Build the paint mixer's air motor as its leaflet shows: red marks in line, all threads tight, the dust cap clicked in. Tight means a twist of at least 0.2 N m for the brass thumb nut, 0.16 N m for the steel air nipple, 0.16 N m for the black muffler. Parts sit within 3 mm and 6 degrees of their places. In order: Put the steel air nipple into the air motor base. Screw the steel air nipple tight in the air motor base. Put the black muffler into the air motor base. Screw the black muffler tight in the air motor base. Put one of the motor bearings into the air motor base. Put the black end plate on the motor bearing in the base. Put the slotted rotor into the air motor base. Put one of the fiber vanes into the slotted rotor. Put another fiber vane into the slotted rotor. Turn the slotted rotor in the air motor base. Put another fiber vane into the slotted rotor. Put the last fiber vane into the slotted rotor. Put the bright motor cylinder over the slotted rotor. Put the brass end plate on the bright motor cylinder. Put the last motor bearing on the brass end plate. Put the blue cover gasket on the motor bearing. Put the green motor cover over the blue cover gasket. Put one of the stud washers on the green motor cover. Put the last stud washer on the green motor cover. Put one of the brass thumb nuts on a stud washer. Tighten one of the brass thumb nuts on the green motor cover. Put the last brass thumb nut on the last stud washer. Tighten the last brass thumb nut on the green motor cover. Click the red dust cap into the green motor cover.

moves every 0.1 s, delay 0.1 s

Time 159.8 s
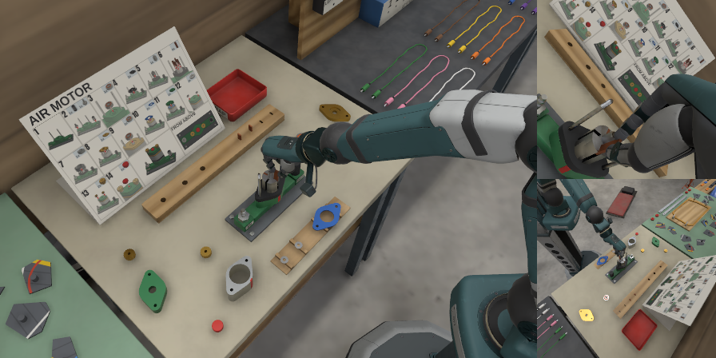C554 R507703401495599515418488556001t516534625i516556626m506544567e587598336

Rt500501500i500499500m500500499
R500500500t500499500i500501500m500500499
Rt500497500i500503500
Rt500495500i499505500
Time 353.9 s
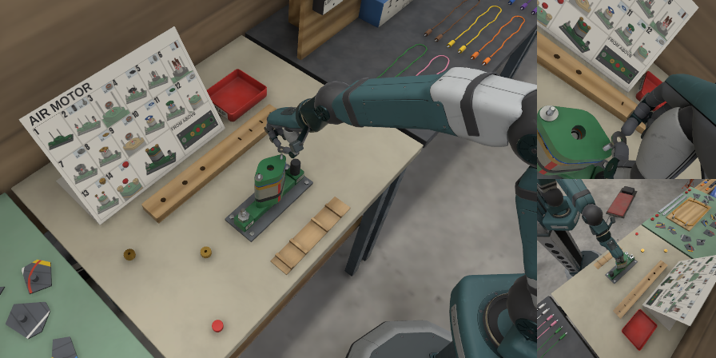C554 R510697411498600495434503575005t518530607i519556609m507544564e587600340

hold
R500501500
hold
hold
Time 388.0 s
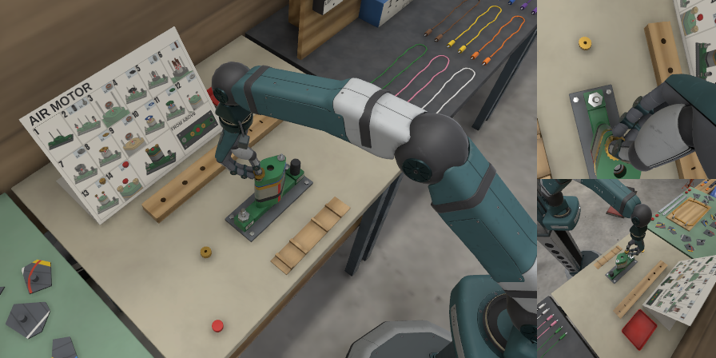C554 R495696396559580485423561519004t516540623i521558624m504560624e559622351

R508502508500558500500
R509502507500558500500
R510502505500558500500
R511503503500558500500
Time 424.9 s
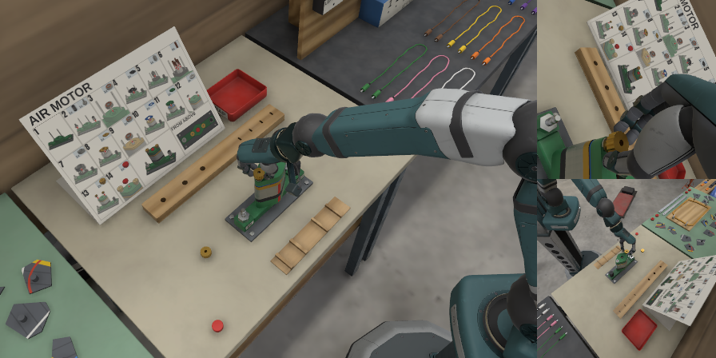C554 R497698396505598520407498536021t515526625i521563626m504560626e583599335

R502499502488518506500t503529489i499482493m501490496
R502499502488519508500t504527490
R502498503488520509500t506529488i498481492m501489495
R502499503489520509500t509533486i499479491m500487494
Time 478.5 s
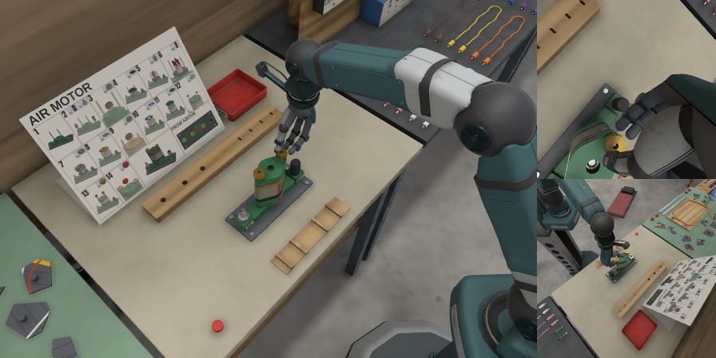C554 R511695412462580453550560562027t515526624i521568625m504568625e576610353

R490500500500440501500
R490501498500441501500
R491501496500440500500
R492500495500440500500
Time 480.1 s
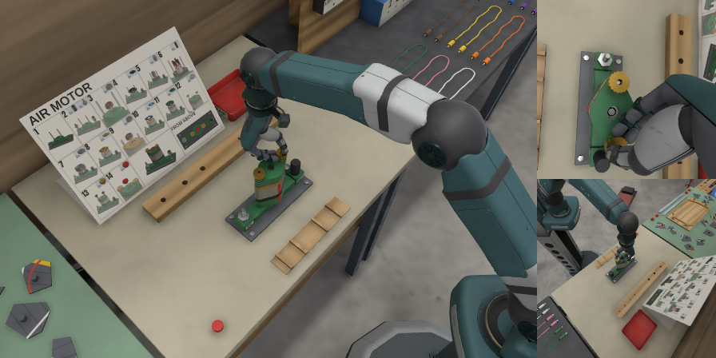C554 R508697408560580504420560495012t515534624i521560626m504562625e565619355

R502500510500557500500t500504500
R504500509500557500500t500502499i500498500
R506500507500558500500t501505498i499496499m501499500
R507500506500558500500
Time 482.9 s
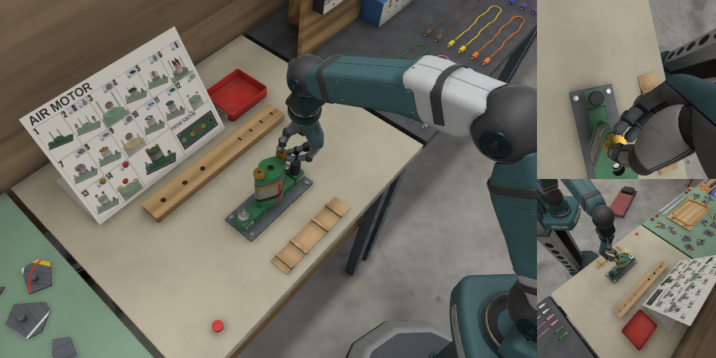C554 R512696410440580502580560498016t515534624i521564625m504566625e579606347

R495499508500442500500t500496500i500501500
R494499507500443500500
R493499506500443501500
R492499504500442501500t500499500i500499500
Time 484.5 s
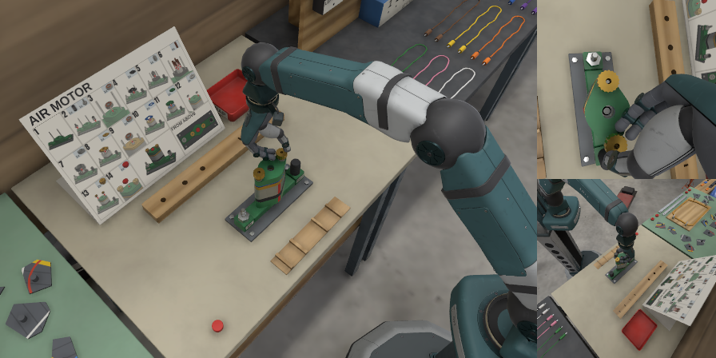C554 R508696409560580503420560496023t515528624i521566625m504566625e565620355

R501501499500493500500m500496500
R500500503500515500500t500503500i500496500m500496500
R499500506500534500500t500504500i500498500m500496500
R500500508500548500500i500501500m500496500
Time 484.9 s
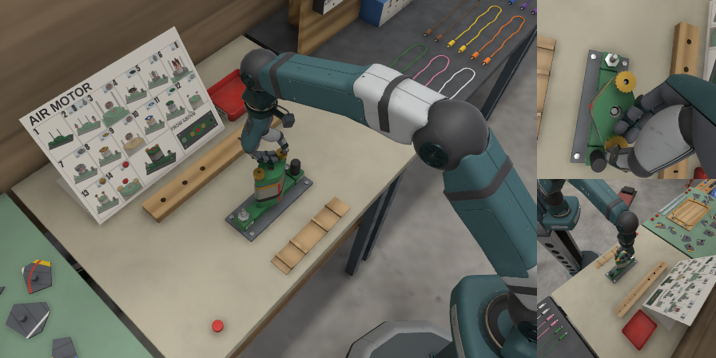C554 R508697409559580512422560485015t515532624i521562625m504562625e565619354

R501500509500555500500t500504500m500496500
R503500509500559500500t500504500m500501500
R505500509500560500500t500504500
R508500507500560500500t501503499i500497499m500498499
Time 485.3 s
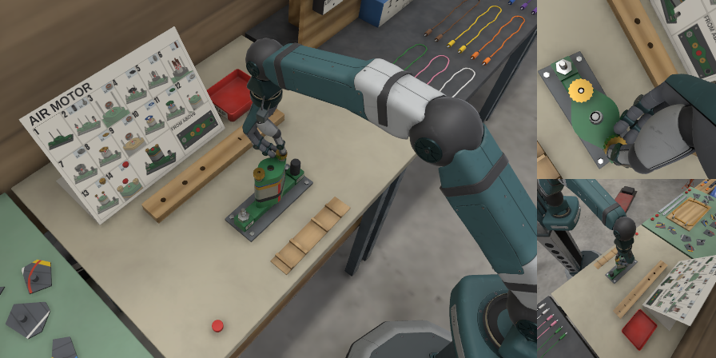C554 R508697410551580468432560542011t515535624i521563625m504560626e566621358

R508500506500560500500t501505498i500496499m500496499
R508501504500559500500t501505498i500495499
R509501501500559500500
R509501499500560500500
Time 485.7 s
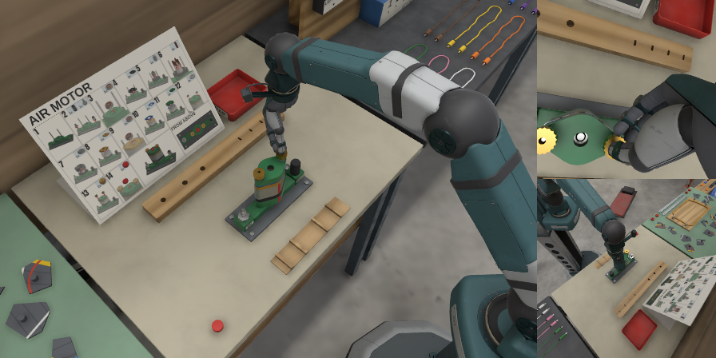C554 R509697412510580440486561578006t515538623i521560625m504558625e571617358

R509501497500560500500i499499500
R508501496500560500500
R507500494500559500500
R506500492500559500500t502504499
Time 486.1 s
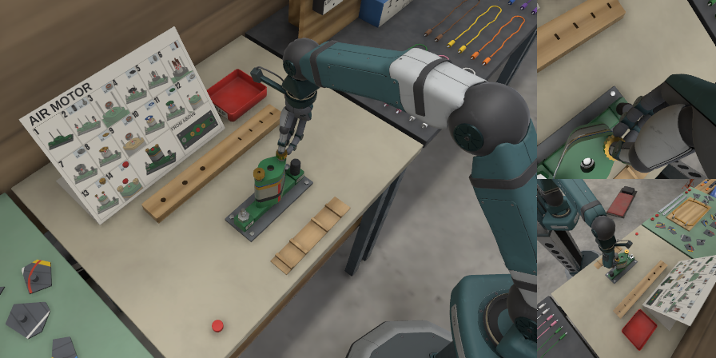C554 R511697412462580453550560562005t514538623i521559624m504558625e576611353

R504501491500560500500
R502501490500560500500
R500500491499559500500t501503499m500497499
R498500492499553500500
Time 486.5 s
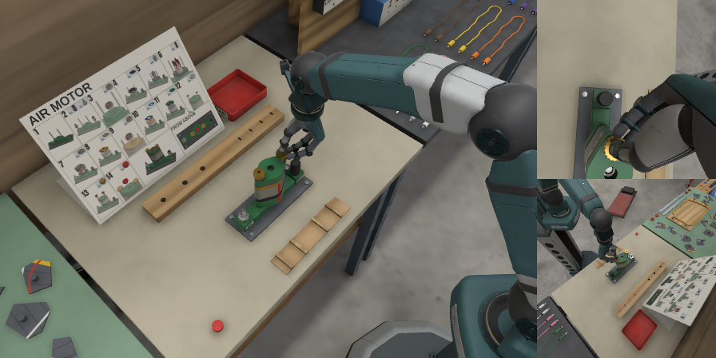C554 R512697410439579498579561504004t515539623i521559625m504558625e579606348

R497501493499543500500
R497501496500526500500
hold
Ri500499499
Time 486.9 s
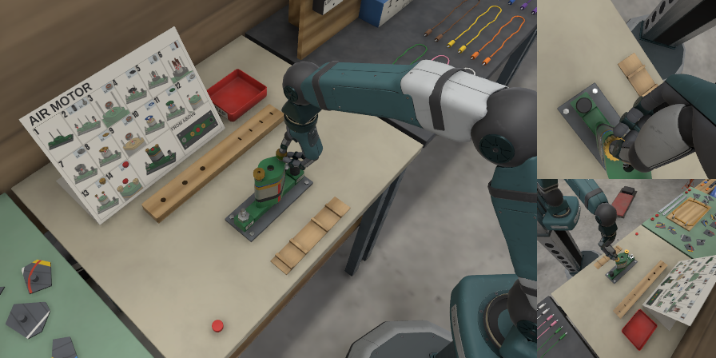C554 R512697409449579532567561458004t515540623i520559625m504558625e579605345

hold
Rt500501500i500499500m500498500
R498500501i500500501m500499500
R499499502500497500500t500499500i500501501m500501500
R499498504500483500500t500497500i500504500m500503500
R500498506500466500500t500494500i500506500m500505500
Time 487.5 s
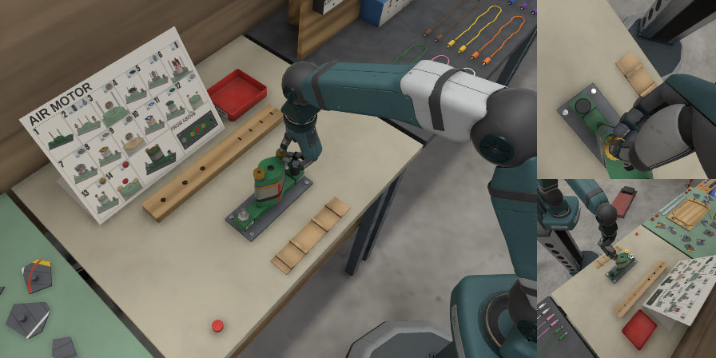C554 R512696409449580532567561458004t515540623i521559625m503559625e579605345

R500498508500452500500t500489501i500511500m500509500
R500498509500445500500t500489501m501509499
R498498509500442500500i500503501m501505500
R496499508500440500500m500501500
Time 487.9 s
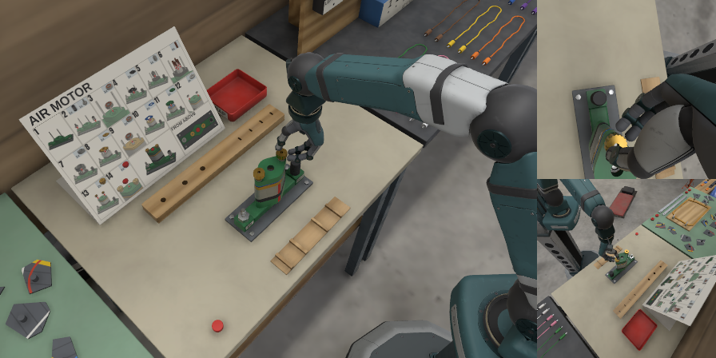C554 R512696411440580498580560504023t515530624i521569625m504568625e579606348

R495500507500440500500t500498500
R494500506500440500500m500499500
R492500504500441500500t500499500
R490500502500441501500
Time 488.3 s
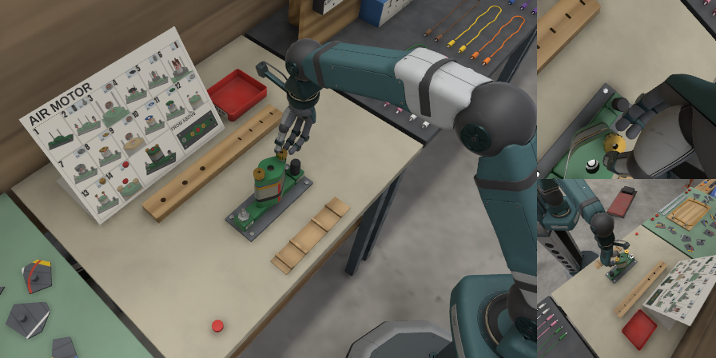C554 R511695412462580453550560562027t515526624i521568626m504569625e576610353

R490500500500441501500
R490499498500440501500
R492499496500440500500
R493500496500440500500
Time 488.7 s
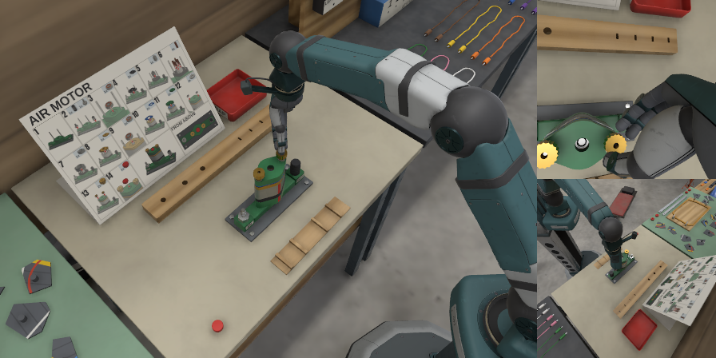C554 R509695411510580440487561579027t515526624i521568626m504569625e571617358

R494500494500440500500
R495500493500441500500
R497501491500441500500
R499504491500442500500t500504500i501493499m500495500
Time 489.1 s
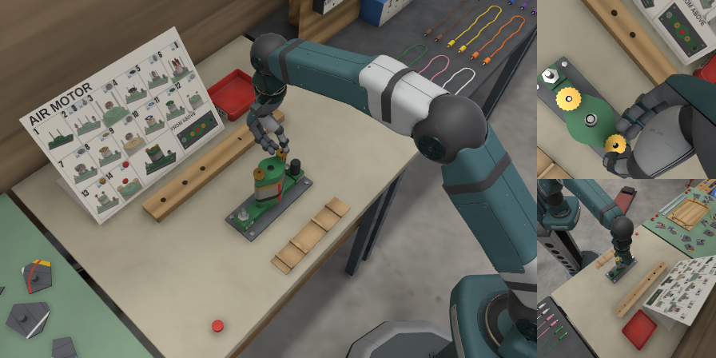C554 R508695410551580468433560542027t515526624i521568626m504569625e566621358

R500504492500447500500
R501503493500456500500m500495500
R501502496500474500500t500503500i499500500m500495500
R501501499500493500500t500503500i500502500m500495500
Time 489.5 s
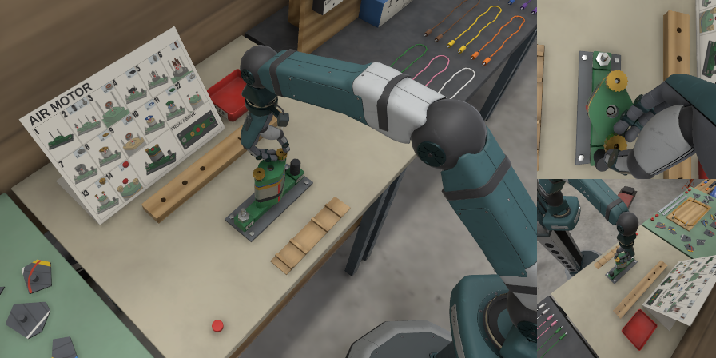C554 R508697409559580511422560485019t515529624i522562625m504564625e565619354

R499501503500515500500t500503500m500495500
R499501506500533500500t500503500i500501500m500501499
R500501509500547500500t500504500m500501499
R502500510500556500500i500501500
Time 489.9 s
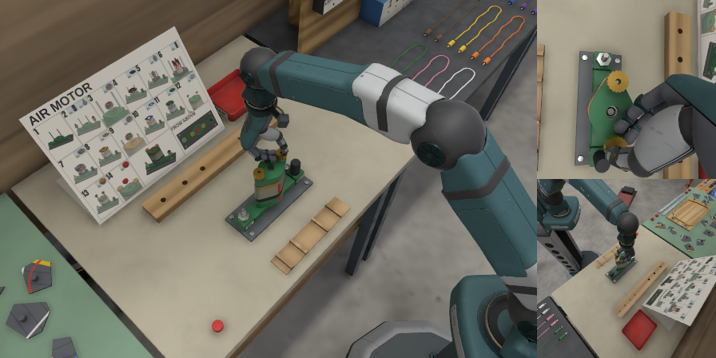C554 R508697409560580503420560496015t515532624i521564625m504561626e565620355

R503500509500559500500t500501500
R505500508500560500500t500504499i500497500m500498500
R506500507500560500500t501504498i500496499
R508500505500560500500t501505498i500496499
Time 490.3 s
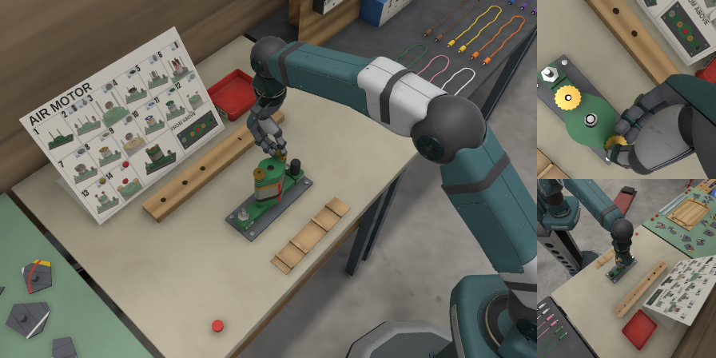C554 R508697411539580454449561561012t515535624i521564625m504561625e568620359

R509500503500559500500i500497499m500498500
R509500502500560500500
R509500500500560500500
R509500498500560500500
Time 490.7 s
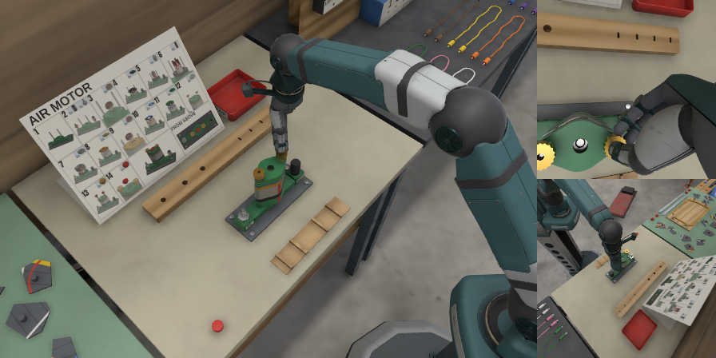C554 R510697412491580440512561579007t515538623i521561624m504560625e574614356

R508501496500559500500
R506501495500559500500
R505501493500560500500
R504501492500560500500
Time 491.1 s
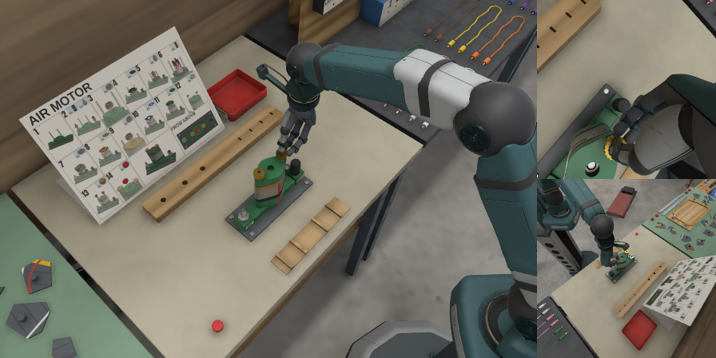C554 R511697412453580462562560551007t515538623i521560624m504560625e577609352

R502501491500559500500t501502500
R500500491500558500500
R498500491499553500500m500499499
R497501493499544500500i500499500
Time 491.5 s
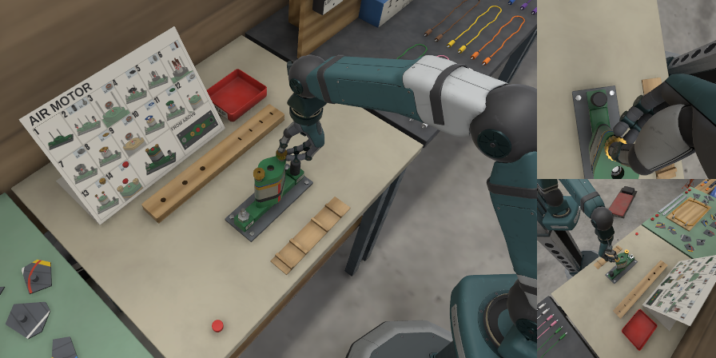C554 R512697410440579510579561488007t515538623i521560624m504560625e579605347

R498501496499526500500m500498499
hold
hold
R499501501500500500500
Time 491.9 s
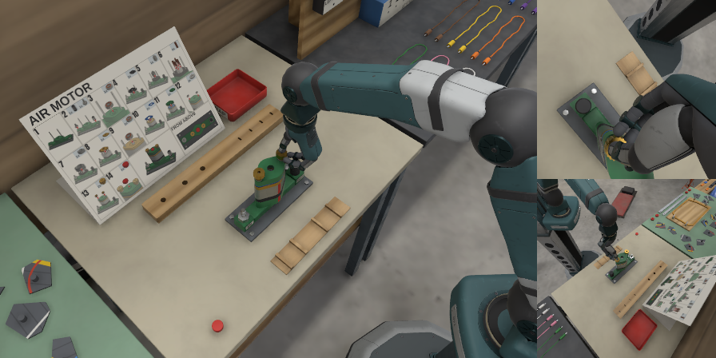C554 R512697409449580533567561457007t515538623i521560624m504560625e578605345

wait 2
R499500500t500501500m500499500
R499498501500497500500t500499500i500501500m500501500
R499497503500483500500t500496500i500503500m500503500
R500497506500467500500t500494500i500505500m500505500
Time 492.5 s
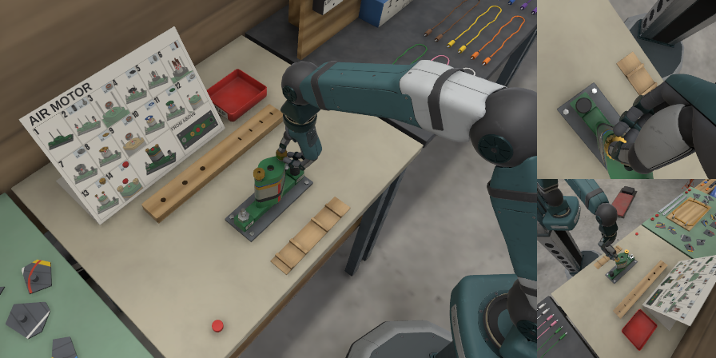C554 R512697409448580531569561460008t515538623i521561625m504562625e578605345

R500497508500453500500t500491501i500508501m500507500
R500498509500445500500t500492501i500507501m500506500
R498499509500441500500t500493501i500503501m500503500
R496500508500440500500
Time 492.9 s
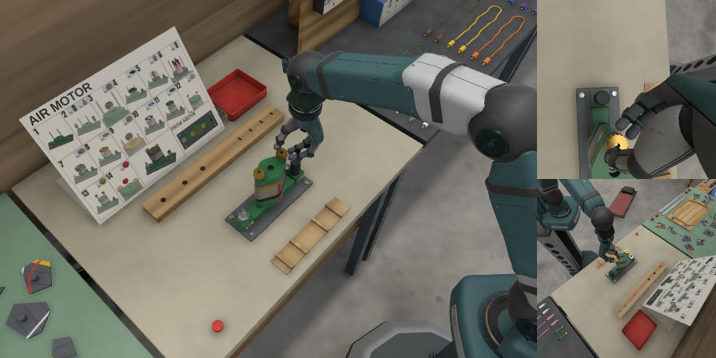C554 R512696411440580491579560512025t515529624i521569625m504569625e579606348

R495500507500440500500
R494500505500441500500
R492500504500441500500
R491500502500440501500
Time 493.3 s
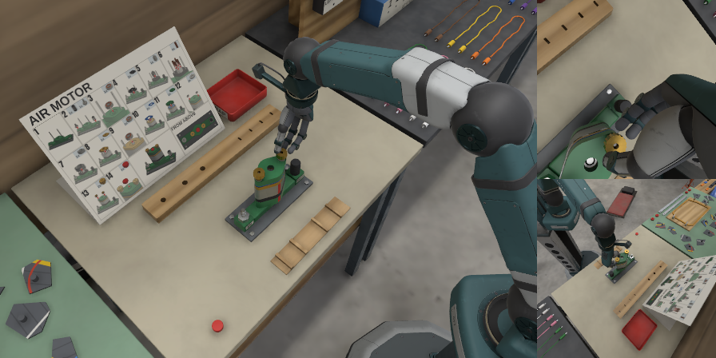C554 R511696412467580449544560567027t515526624i521568626m504569625e576611353

R490500500500440501500
R491500498500440501500
R491500496500441500500
R492500495500441500500
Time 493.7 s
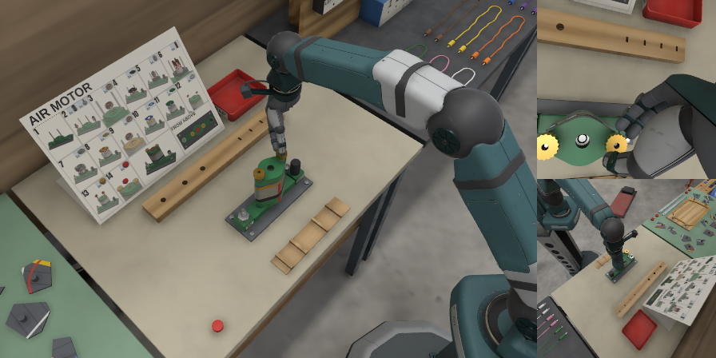C554 R509695411516580442478560577027t515526624i521568626m504569625e571617358

R494500493500441500500
R495501492500440500500
R497501491500440500500
R499503491500442500500t500505500i500494500m500495500
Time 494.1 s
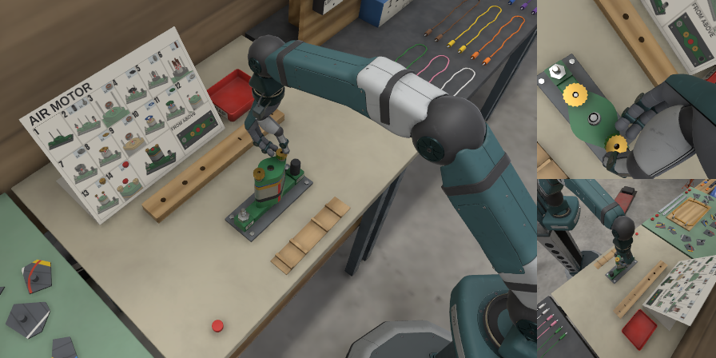C554 R508696410554580473428560535027t515526624i521568626m504569625e566621358

R501503492500448500500
R502503493500456500500t500505500i500494500m500495500
R502502496500473500500t500504500i500493500m500495500
R501501499500493500500t500504500i500498500m500495500
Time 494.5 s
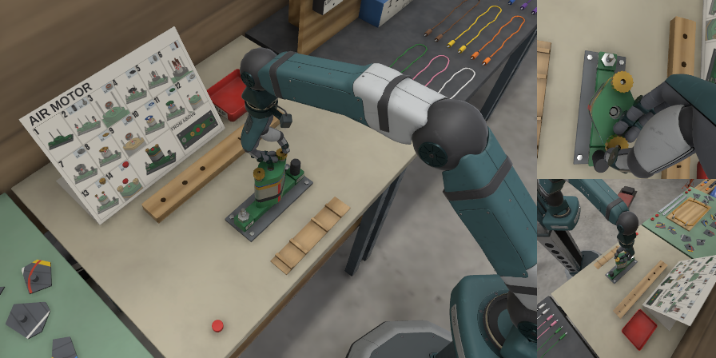C554 R508697408559580514423560481017t515531624i521562626m504564625e565619354

R500500503500515500500t500504500m500501500
R500499506500533500500t500504500
R500499508500548500500t500504500
R501500510500556500500t500504500
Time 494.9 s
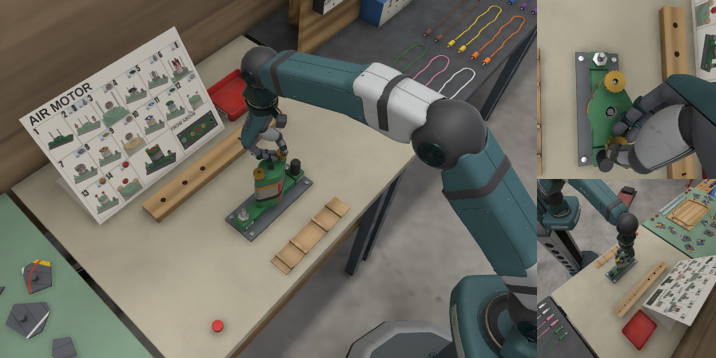C554 R508697409560580498420560502013t515535624i522562626m504564625e565619355

R503501510500559500500t500504500
R505501509500560500500t500505498i499494498m500498499
R507501507500560500500t501506498i499493498m500497499
R508500506500560500500
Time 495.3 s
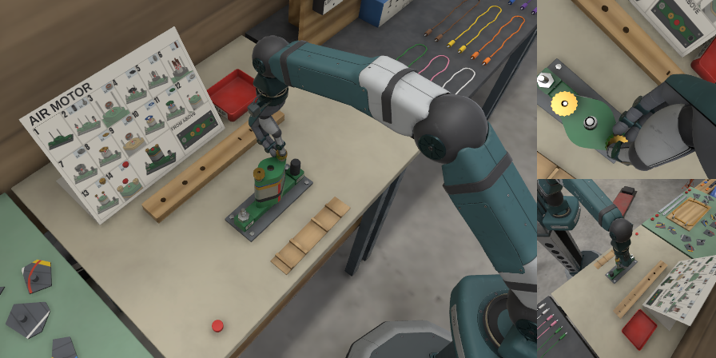C554 R508697410539580454448561561011t515537624i521561626m504564625e567621358

R509500504500560500500
R510500502500560500500m500499500
R511500500500559500500
R510500498500560500500
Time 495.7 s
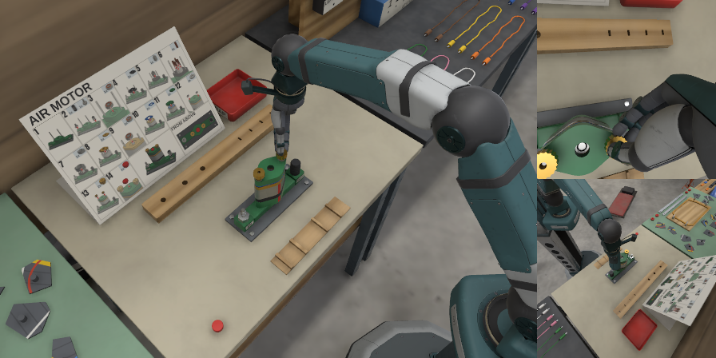C554 R510697412491580440512560579008t515538624i521560626m504562625e572616357

R510500496500560500500
R509500494500560500500
R507500492500559500500
R505500491500559500500t500505499m500499500
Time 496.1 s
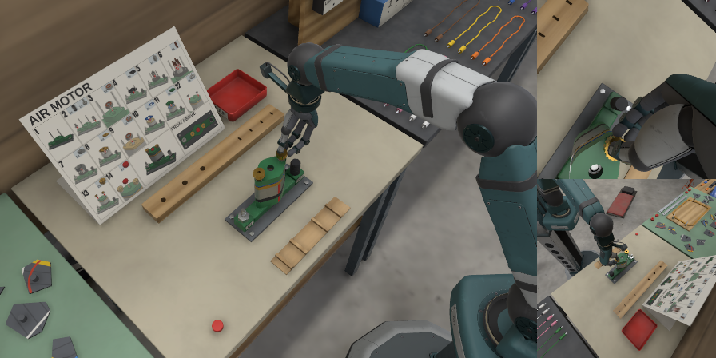C554 R512697412449580468567560544007t515538624i521558625m504562625e578609352

R502501491500559500500
R500501491499559500500i500496499
R499501492499553499500i500495499
R498501493499543499500
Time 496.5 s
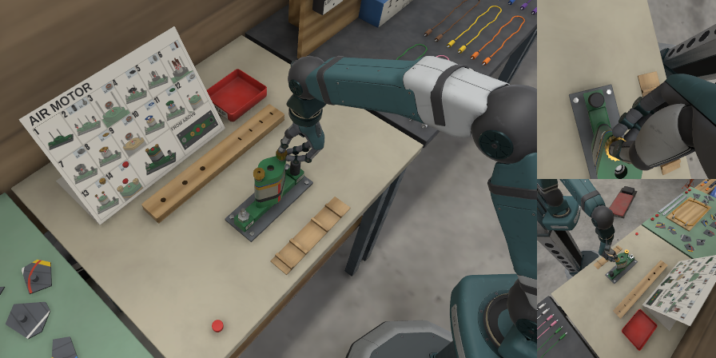C554 R512697410441579516577561480005t514539624i521558625m504561625e579605347

R498501496500526500500
R498501499500510500500
Rt502505499
hold
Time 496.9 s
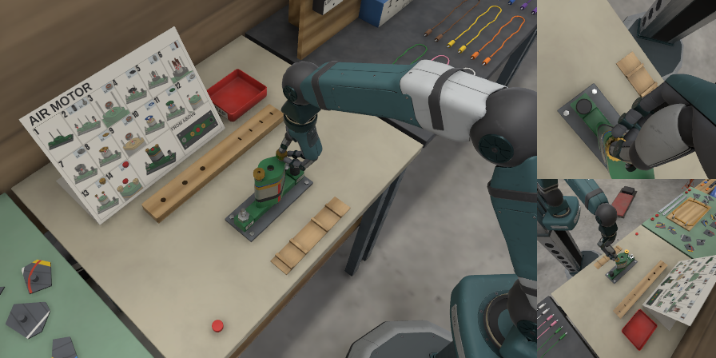C554 R513697409449580533567561457005t514539624i522558626m504561625e578605345

R499501500t502503499i499497499
R499500500t500501500i500499500
R499499501500497500500t500499500i500501500m500501500
R500499503500483500500t500497500i500503500m500504500
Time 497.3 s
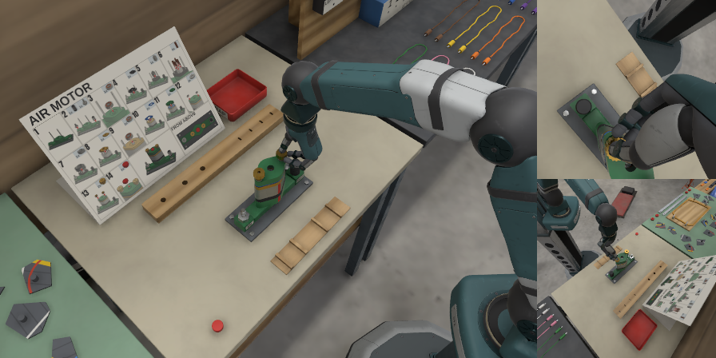C554 R513697409449580533567560457006t514539624i522558626m504561625e578605345

R501500506500466500500t500494500i500505500m500506500
R501500508500452500500t500486500i500510499m500509500
R499500509500445500500t500488500i500509499m500504500
R497499509500442500500t501492500i499505499
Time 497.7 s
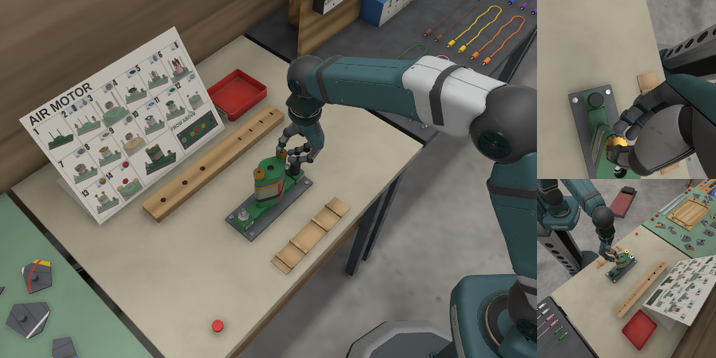C554 R512697410440580504580560495021t514531624i522565625m504569625e579606347

R496499508500441500500i499501500
R494500507500440500500
R493500506500440501500
R491500504501440501500
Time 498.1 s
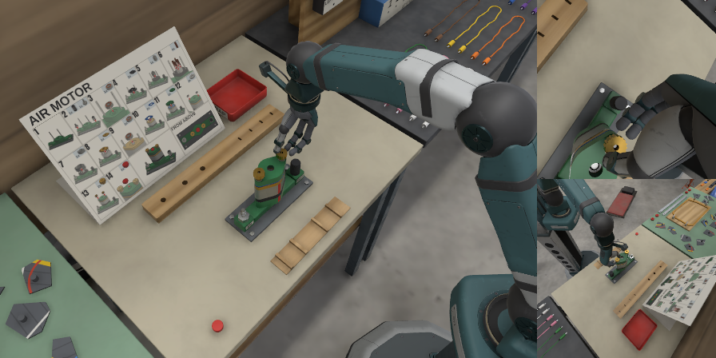C554 R511696412458580457557560556028t515525624i521568625m504569625e577609352

R491500502500441501500
R491500500500441500500
R491500498500440500500
R491500496500440500500
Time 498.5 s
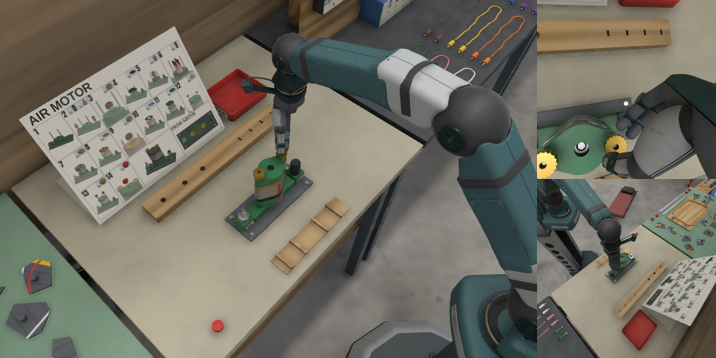C554 R509696412503580440496561579028t515525624i521568625m504569625e572616357

R492500495500441500500
R493500493500441500500
R495500491500441500500
R497500491500440500500
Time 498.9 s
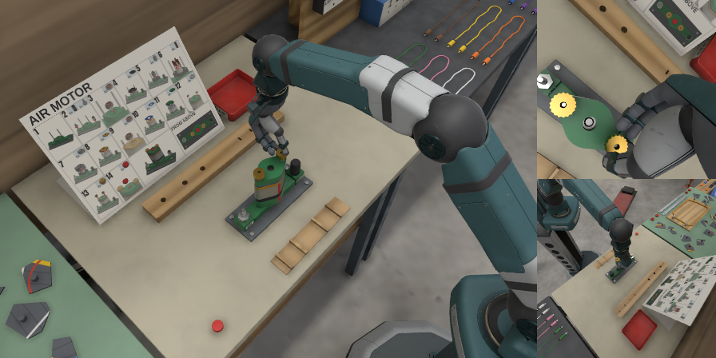C554 R508696410551580467433561542028t515525624i521568625m504569625e566621358

R499502491500441500500
R500502493500447500500
R501501494500457500500t500505500i500496500m500496500
R502500496500474500500
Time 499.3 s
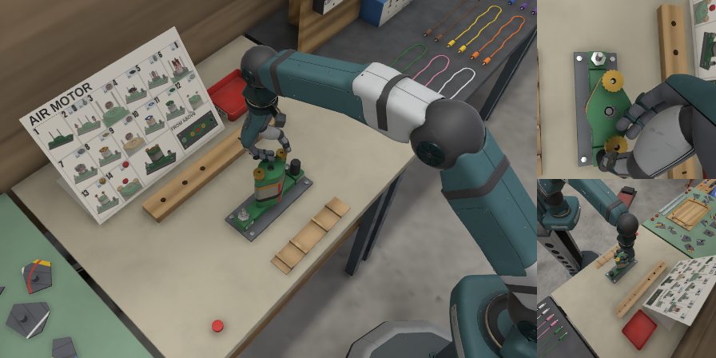C554 R508697409560580507421560490028t515525624i521568625m504568625e565620355

R501500498500490500500i500496500
R500500500t500504500i500496500m500496500
Rt500504500i500496500m500496500
Ri500496500
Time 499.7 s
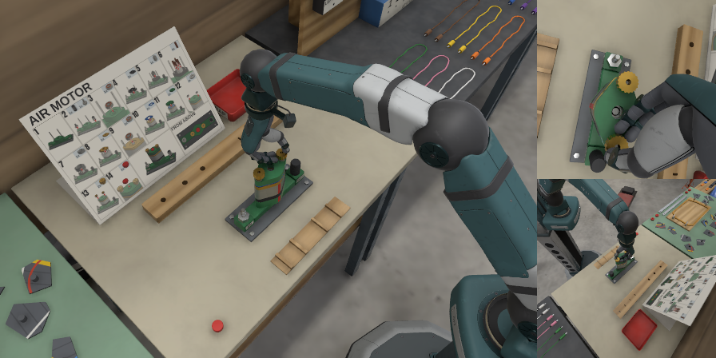C554 R508697408558580516423560478017t515531624i521563625m504563625e565618354

Rt500504500i500501500m500496500
Rt500504500i500501500m500496500
Rt500504500m500496500
Rt499500500m501500500
Rt500505498i500496499m501498499
Ri500495499
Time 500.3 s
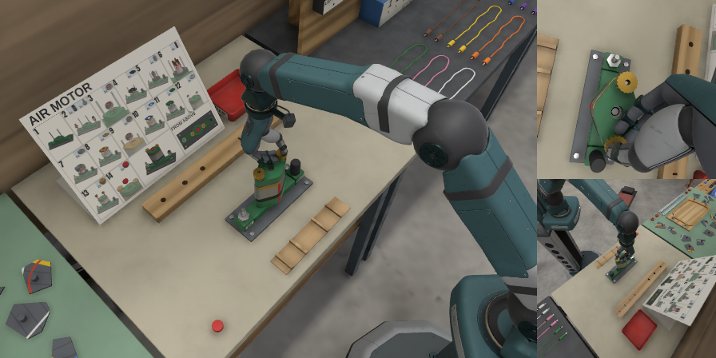C554 R508697408558580516423560478011t515535625i521563625m504560626e565619354

R501500500500503500500t501506498i500495499m500497499
R500501502500516500500t500503499m500496499
R499501505500533500500
R500501508500547500500
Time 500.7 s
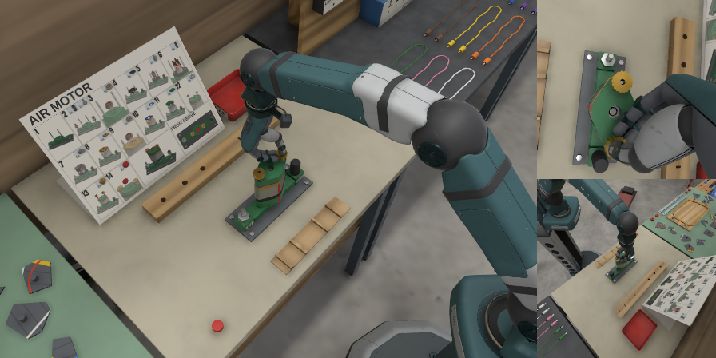C554 R508697408560580508421560490007t515538623i521560625m504560625e565619354

R502500509500556500500t501503499
R504500509500559500500
R506500508500560500500
R508500507500561500500t501502500m500496498
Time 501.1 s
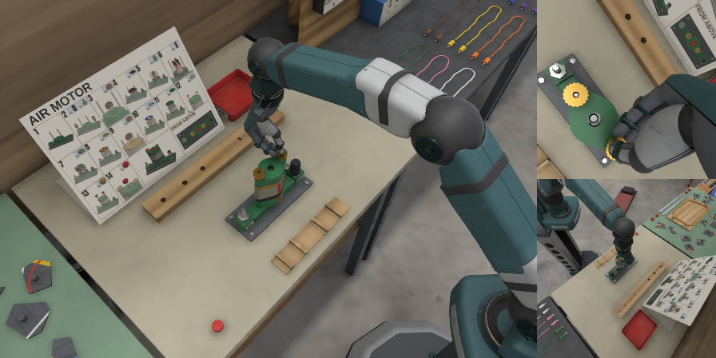C554 R508697410548580464436560548005t515539623i521559625m504560625e566621358

R509500506500561500500
R510500504500560500500
R511500501500560500500
R511501499500561500500
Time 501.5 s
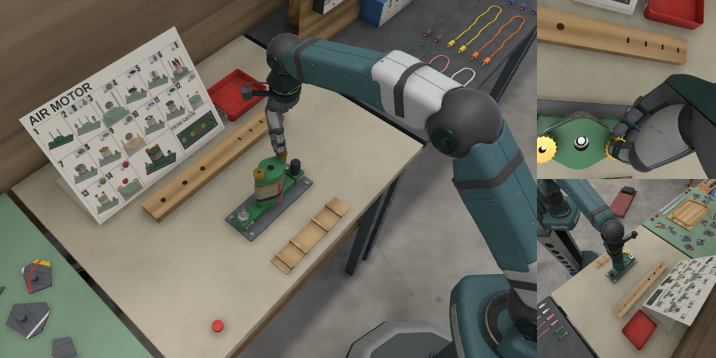C554 R509697412504580440494560580005t516539623i521559625m504559625e571617358

R511501496500561500500
R509501494500560500500
R507501493500560500500
R506501492499560500500
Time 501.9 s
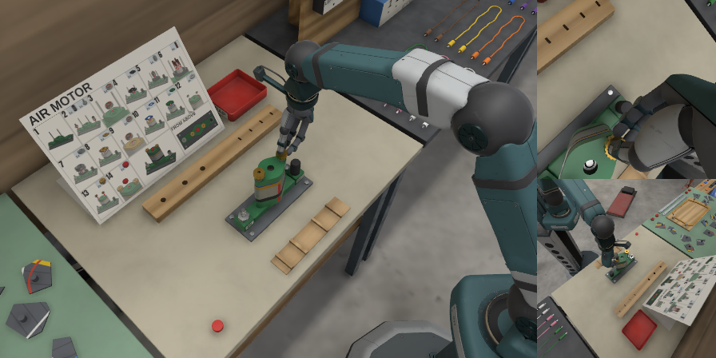C554 R511697412457580457555560558005t516539624i521559625m504559625e576610353

R504501490499560500500
R502501489499560500500
R500501489499559500500
R498501491499554500500
